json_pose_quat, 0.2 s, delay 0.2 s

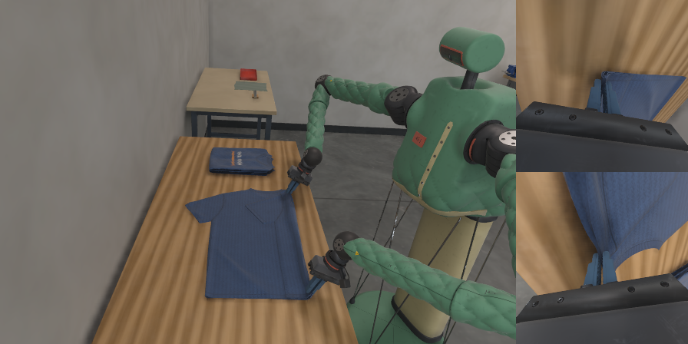R 467 -425 31, 41 -12 -90, 86 -26 43, 5. L 650 165 29, 41 -12 -90, 86 -27 43, 6. Base. Camera 1146 881 910, -32 -82 -47, -94 33 6
{"right": {"position": [0.467, -0.425, 0.031], "rotation": [0.175, 0.784, 0.581, 0.131], "gripper": 0.005}, "left": {"position": [0.650, 0.165, 0.029], "rotation": [0.174, 0.786, 0.579, 0.131], "gripper": 0.006}, "base": [0.000, 0.000, 0.000]}

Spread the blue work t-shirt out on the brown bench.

{"right": {"position": [0.465, -0.424, 0.030], "gripper": 0.000}, "left": {"position": [0.649, 0.164, 0.027], "rotation": [0.173, 0.786, 0.579, 0.131]}}
